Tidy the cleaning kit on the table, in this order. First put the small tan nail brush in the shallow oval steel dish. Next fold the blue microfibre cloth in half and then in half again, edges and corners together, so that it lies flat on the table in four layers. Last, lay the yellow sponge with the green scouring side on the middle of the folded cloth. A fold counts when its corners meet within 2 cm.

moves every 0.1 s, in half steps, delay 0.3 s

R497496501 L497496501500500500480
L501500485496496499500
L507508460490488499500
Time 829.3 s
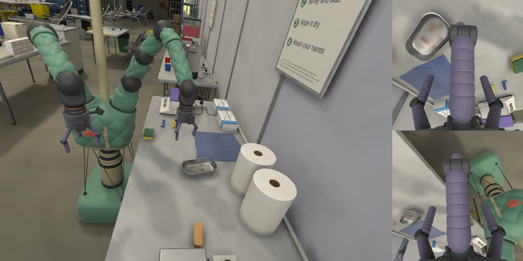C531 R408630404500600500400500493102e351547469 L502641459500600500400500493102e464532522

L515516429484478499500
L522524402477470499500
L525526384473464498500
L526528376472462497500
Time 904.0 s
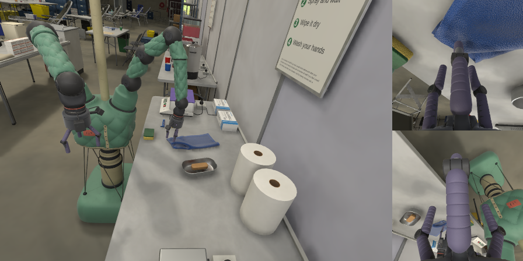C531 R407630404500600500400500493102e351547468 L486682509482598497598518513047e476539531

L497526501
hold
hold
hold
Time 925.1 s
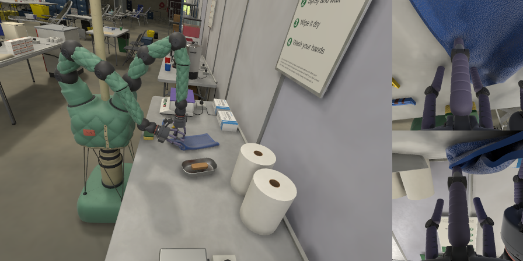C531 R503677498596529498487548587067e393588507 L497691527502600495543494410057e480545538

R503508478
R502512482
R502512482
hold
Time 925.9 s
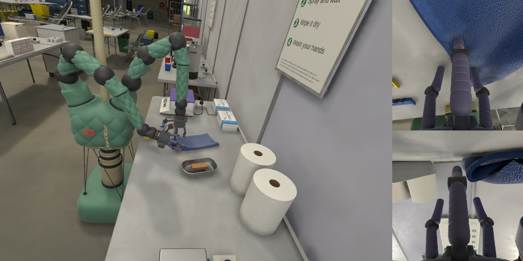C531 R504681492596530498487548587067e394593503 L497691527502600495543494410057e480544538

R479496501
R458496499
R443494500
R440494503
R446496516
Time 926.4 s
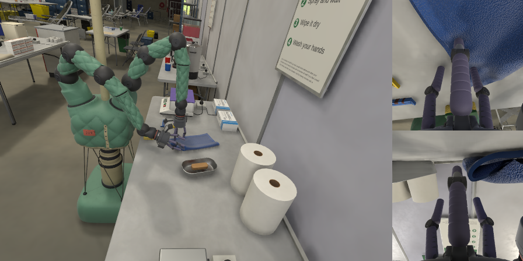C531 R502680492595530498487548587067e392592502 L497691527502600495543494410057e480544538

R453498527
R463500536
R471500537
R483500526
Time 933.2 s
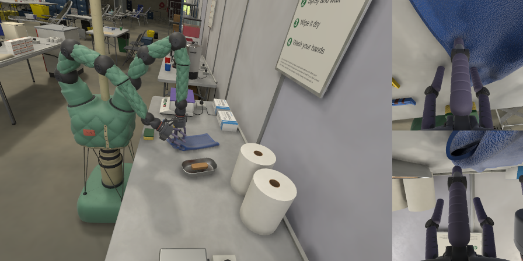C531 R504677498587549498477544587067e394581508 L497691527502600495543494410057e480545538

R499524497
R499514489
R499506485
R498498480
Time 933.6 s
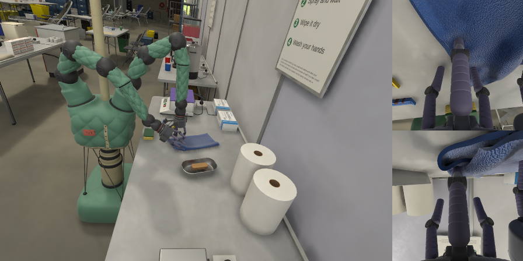C531 R504682499586550498476543587067e395585509 L497691527502600495543494410057e480544538

R497498478
R497498478
R497498478
hold
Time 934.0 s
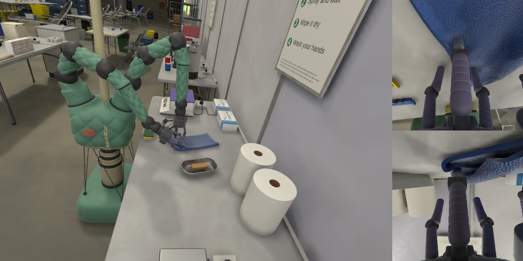C531 R504683495587550498476543587067e395586507 L497691527502600495543494410057e480545538

hold
hold
hold
R498498493
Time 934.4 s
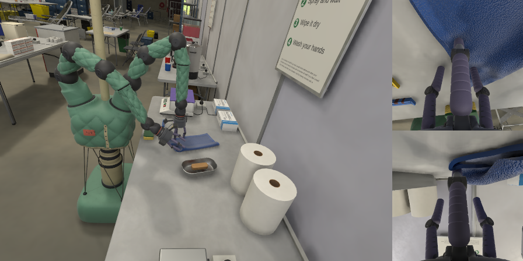C531 R504683493586550499476543587066e395586505 L497691527502600495543494410057e480545538

R496498486
R494496479
R492492479
R495476484
R496462492
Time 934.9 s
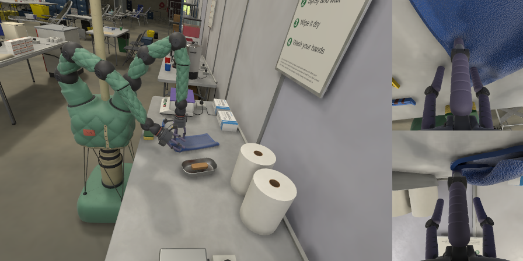C531 R504683491586550498476543587066e395586503 L497691527502600495543494410057e480545538

R499456510
R500462527
R501474542
R500486546
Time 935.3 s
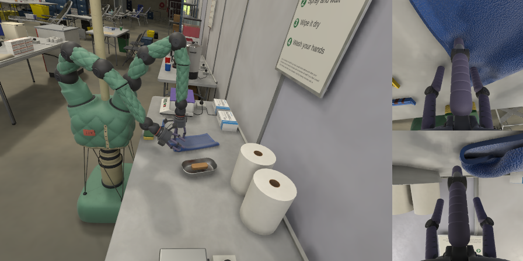C531 R503678489586550498476543587067e393582502 L497691527502600495543494410057e480544538

R499494535
hold
hold
hold
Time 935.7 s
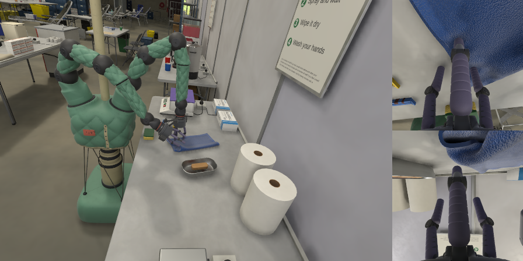C531 R503676496586550498476543587067e393580507 L497691527502600495543494410057e480545538

hold
R496510501
R494524500
R492536499
R492534498
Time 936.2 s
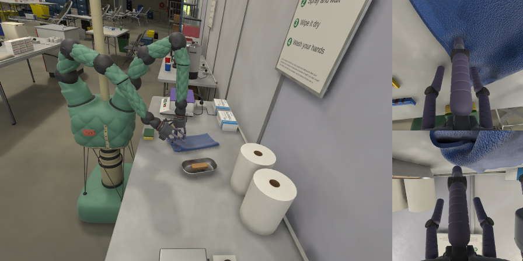C531 R503676497587550498476543587067e393580507 L497691527502600495543494410057e480544538

R492526491
R494514485
R494506481
R494502479
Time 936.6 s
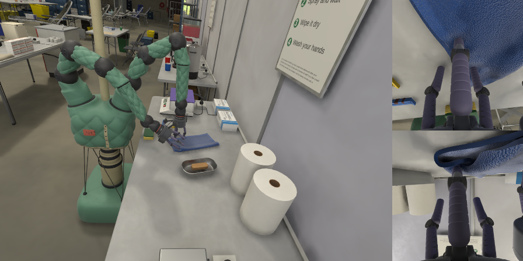C531 R502682496586550498476543587067e394584506 L497691527502600495543494410057e480544538

R494500475
R494498473
R494496475
R493498477
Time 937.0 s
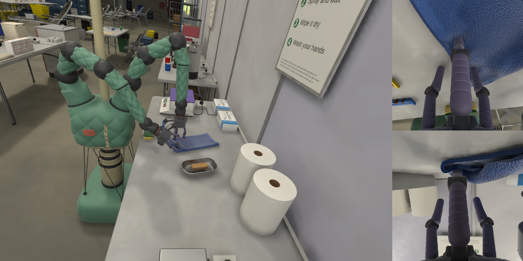C531 R502683492587550498476543587066e394585504 L497691527502600495543494410057e480545538

R494496475
R494492475
R494476479
R493460489
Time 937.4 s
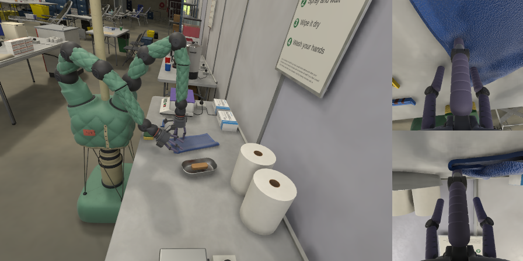C531 R501683488587550498476543587066e393585501 L497691527502600495543494410057e480545538

R487450502
R478454516
R470468526
R469476530
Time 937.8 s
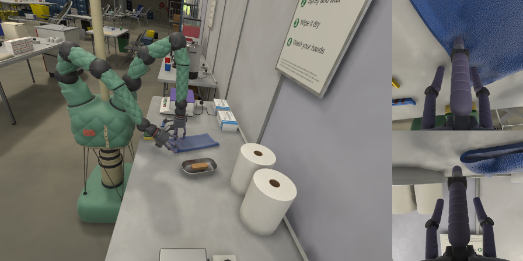C531 R500678485587550498477543587067e391581499 L497691527502600495543494410057e480544538

R477488524
hold
hold
hold
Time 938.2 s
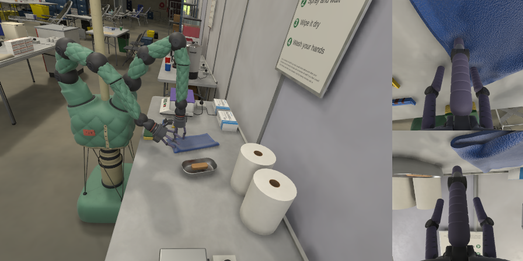C531 R495674489586550498477543587067e387576502 L497691527502600495543494410057e480545538

R515498513
R528500524
R540506532
R539510530
R527522521
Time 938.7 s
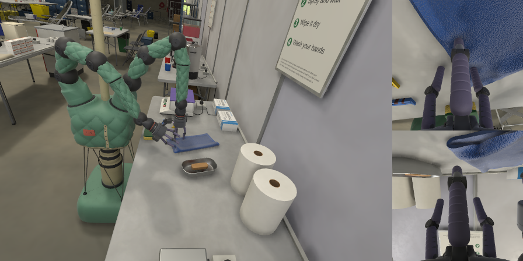C531 R496674490586550498476543587067e388577503 L497691527502600495543494410057e480545538

R513530511
R503536505
R497534501
R496524494
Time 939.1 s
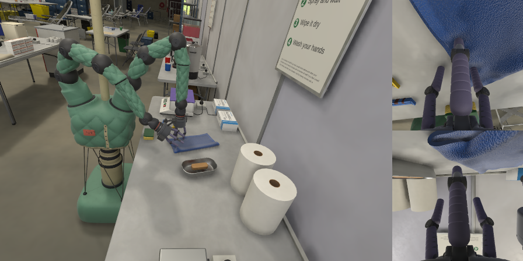C531 R502677495586550498476543587067e393581506 L497691527502600495543494410057e480544538

R494512487
R492502480
R490498480
R490498478
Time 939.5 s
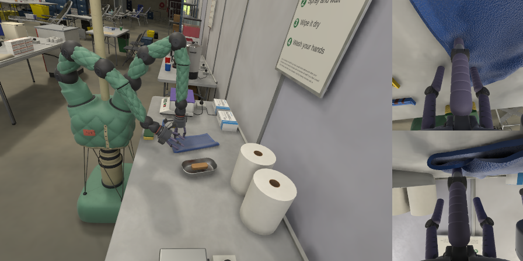C531 R502683494587550498476543587067e394585505 L497691527502600495543494410057e480544538

R492494480
R493478483
R491462489
R486450491
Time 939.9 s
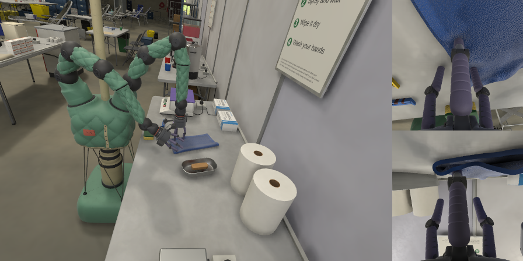C531 R501683491587550499476543587066e393585502 L497691527502600495543494410057e480545538

R475452492
R465462493
R460470493
R470482496
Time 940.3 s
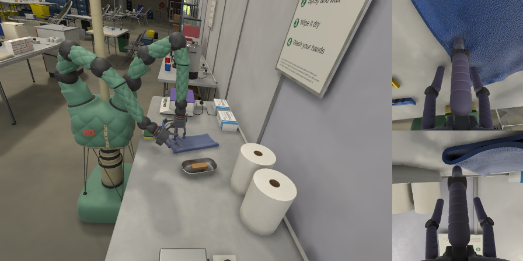C531 R499677489587550498477543587067e390580501 L497691527502600495543494410057e480544538

hold
hold
hold
hold
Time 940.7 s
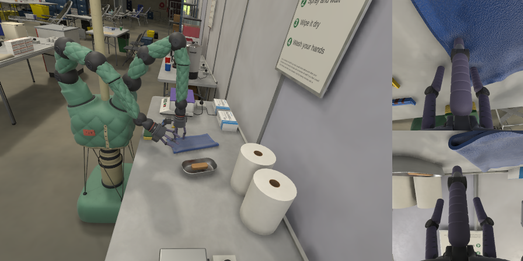C531 R494673487587550498476544587067e386575500 L497691527502600495543494410057e480545538

R480482489 L499476502500500500483
R462466475 L506450502502494501500
R440448459 L530434504501472503500
R426442449499500502500 L559434505501446503500
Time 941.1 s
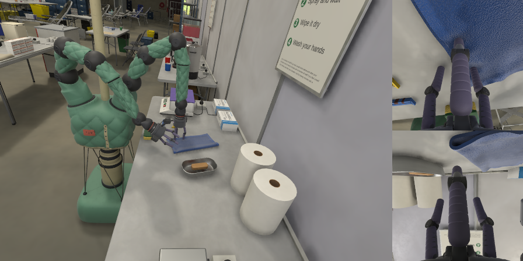C531 R493673487586550498476543587067e386575500 L497691527502600495543494410057e480544538

R417444437497502510500 L585450505499424502500
R413450425495502515500 L599466505501414503500
R409456418493504521500 L605476507501410504500
R407460413494504523500 L607478508501408504500
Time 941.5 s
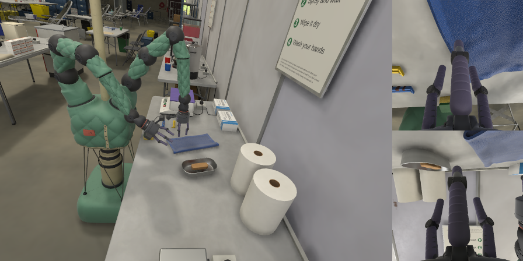C531 R482664478586551498476544587067e376566495 L505681528502600496564496423041e476537539

R406462408493506527500 L608476506501406503500
R406462408493506527500 L606476505502406501500
R408464409491506527500 L605478507502406501500
R412466414492504525500 L604480509501408503500
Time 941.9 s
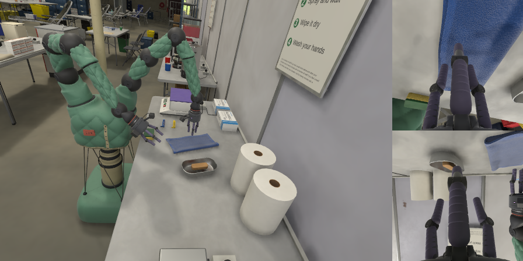C531 R465656462577563493472543586067e364555489 L526677529501600498597499474041e480540539

R426472430493504521500 L607492514501418503500
R443478448494504517500 L606506518501430503500
R466488470 L586522520502454501500
L561526518
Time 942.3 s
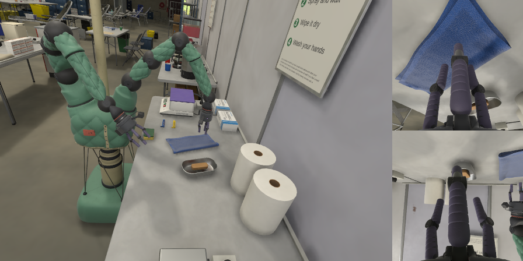C531 R452651449569571489469543585067e356544483 L542674530500600499598500521041e486546539

R494498498499500502500 L532520512
hold
hold
hold
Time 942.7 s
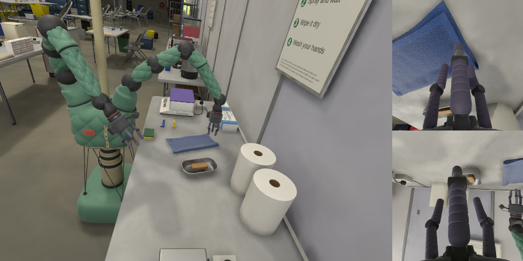C531 R448650445566574487468543584067e354541481 L555679533499600500592501540041e494555539

hold
hold
L497516503498498499500
L496534505
L494550506
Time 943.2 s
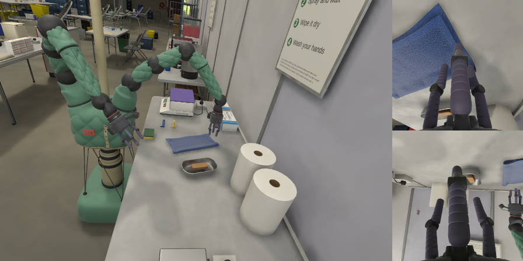C531 R448650445566574487468543584067e355541481 L555679533500600500592500540041e494555539

L496550505
L497542503
L497534501
L497520501
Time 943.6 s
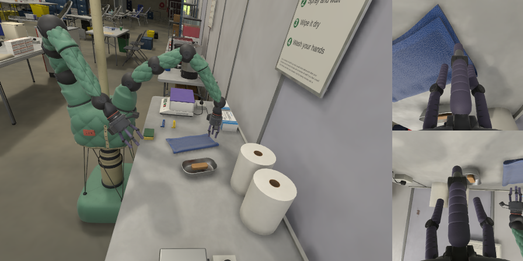C531 R448650445566574487468543584067e355541481 L555685534500600500591501541041e497559539

hold
hold
hold
L497500501500498500490
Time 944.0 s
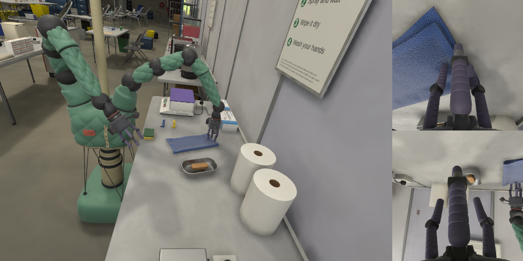C531 R448650445566574487468543584067e355541481 L555691534500600500591500541041e498562539

L497500501500498500490
L497500501500500500490
hold
hold
L497500501501500498490
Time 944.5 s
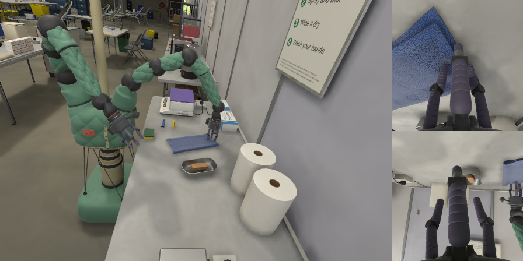C531 R448650445566574487468543584067e355541481 L555691534500600500591500542041e499562539

L497500501501500498490
L497500501501500498490
L497500501500500500490
hold
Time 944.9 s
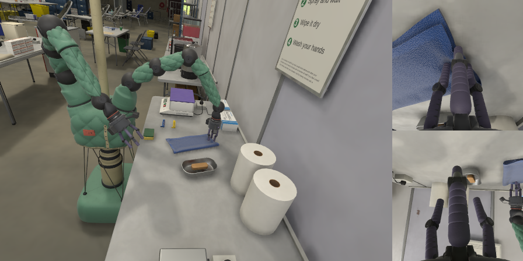C531 R448650445566574487468543584067e355541481 L554691534500600500591500541031e498562539

L499500502500500500490
L499500502500500500490
L499500502501500498492
L497500501501500498494
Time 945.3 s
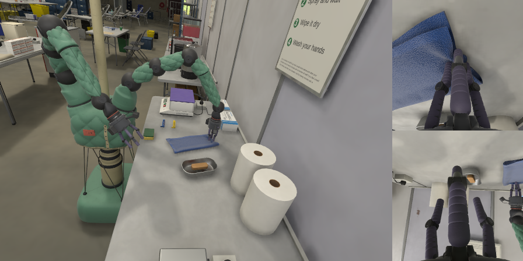C531 R448650445566574487468543584067e355541481 L554691534500600500591501541020e499563539

L497498501501500498495
L497498501500500500500
L490488497501500496500
L475470492502500492500
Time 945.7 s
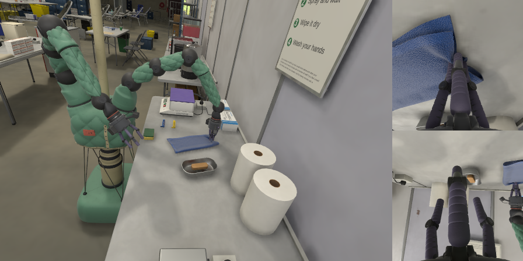C531 R448650445566574487468543584067e355541481 L554691534500600500591500541008e498562539

L451454482507500485500
L431446473509500480500
L417450464509500478500
L408462459509500480500
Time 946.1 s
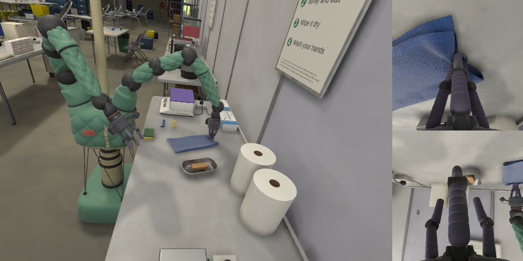C531 R449650445566574487468543584067e355541481 L552689533503600501591497541008e495557538

L405470456507500485500
L401474455
L401474455500500500500
L399474456496498507500e463462492
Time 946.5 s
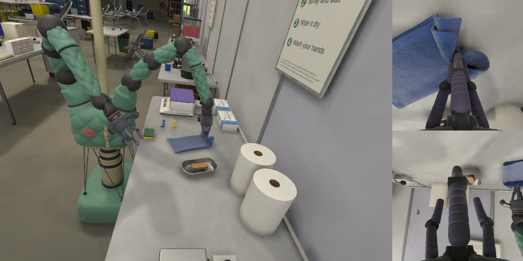C531 R448650445566574487468543584067e355541481 L539681527515599507590484540008e484545535

L399474454494498513500
L400472452492498516500
L402482451492500518500
L402498453491500520500
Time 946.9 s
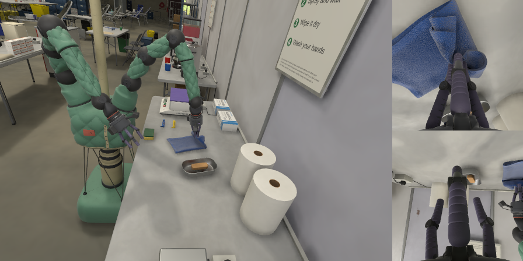C531 R448650445566574487468543584067e355541481 L522677519515599507590483541008e476538533

L409520456492500518500
L424538462493500515500
L444544473495500509500
L461540483496500505500e505538485
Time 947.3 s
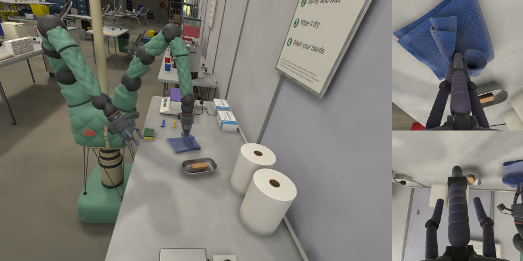C531 R448650445566574487468543584067e355541481 L506675510505600503591494541008e473536532

L474534489e492536493
L481522494e486530498
L486512498e492520498
hold
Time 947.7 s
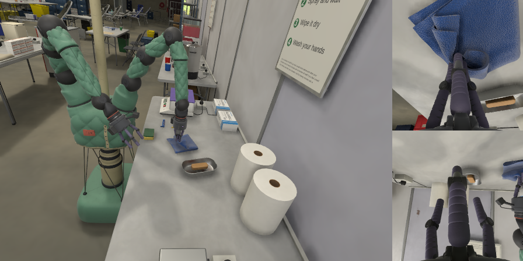C531 R449650445566574487468543584067e355541481 L497683505500600500591500541008e474541529

hold
hold
L497498501
hold
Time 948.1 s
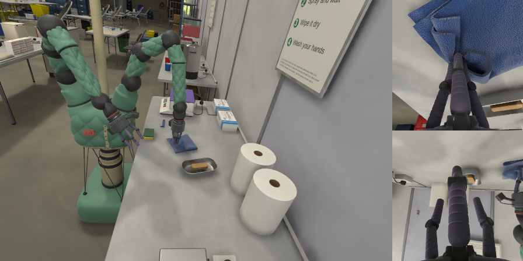C531 R448650445566574487468543584067e355541481 L495685504500600500591500541008e473543529

hold
L498496506
L497496510
hold
L498498506
hold
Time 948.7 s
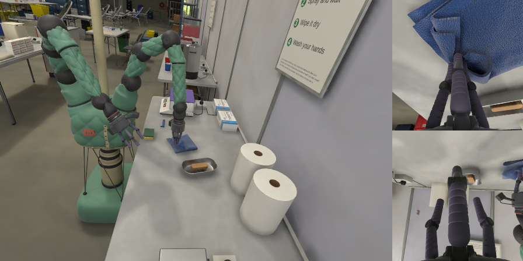C531 R448650445566574487468543584067e355541481 L495685505500600500591500541008e473543529

hold
hold
hold
L497496501500500500533
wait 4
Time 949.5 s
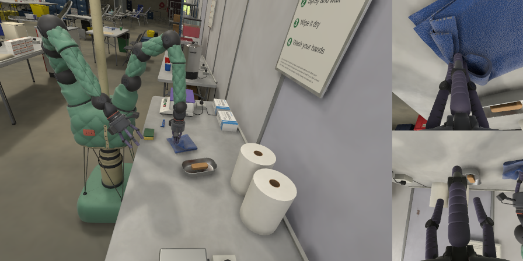C531 R448650445566574487468543584067e355541481 L495685505500600500591500541008e473543529

hold
L494496500
L477494493499500504500e490504499
L459490484496500507500e483498501
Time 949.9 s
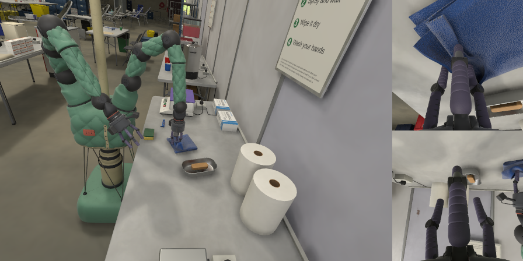C531 R448650445566574487468543584067e355541481 L495685505500600500591500541041e473543529

L446482478495500509500e477492501
L444470478495500509500
L458448482
L472430489
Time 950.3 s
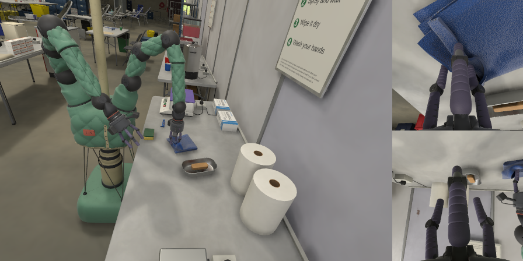C531 R448650445566574487468543584067e355541481 L491685504497600499591503541041e470542529

L484426497
L492438499499500502500
L496464501
L498482499
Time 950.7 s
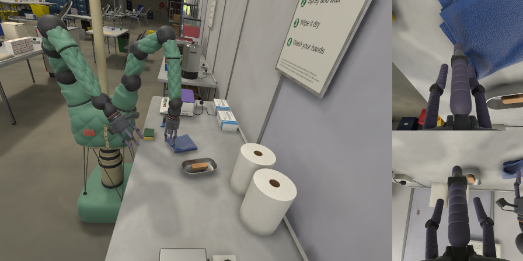C531 R448650445566574487468543584067e355541481 L484676501495600497591506541041e463535533

L497494501
hold
hold
hold
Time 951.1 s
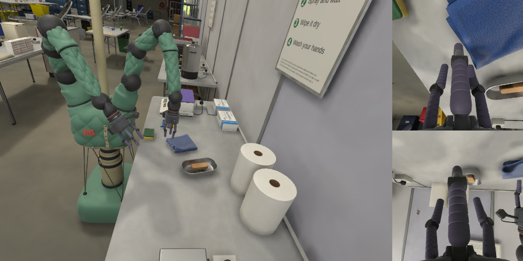C531 R448650445566574487468543584067e355541481 L484670500494600497591507541041e460533535

L499498504500502500522
L495502509500508500500
L490506518499516497500
L483512526499526496500
L480516536500534494500
